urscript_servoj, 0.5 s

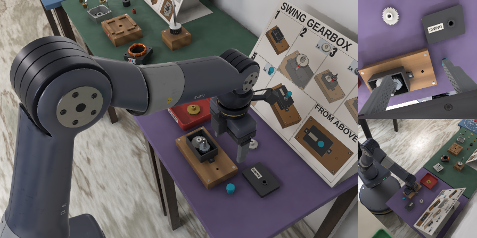R joints -20 35 76 0 69 9, 518 167 924, 0 0 -100, 19 -98 0, 80. Torso joints 430. Camera 296 -266 1564, 15 65 -75, 95 -30 -7
servoj([-0.3504, 0.6182, 1.3302, -0.0028, 1.1977, 0.1568])
rq_move(69)
set_torso([0.430])

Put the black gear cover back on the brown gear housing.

servoj([-0.2173, 0.7206, 1.2143, -0.0001, 1.2089, 0.0222])
rq_move(28)
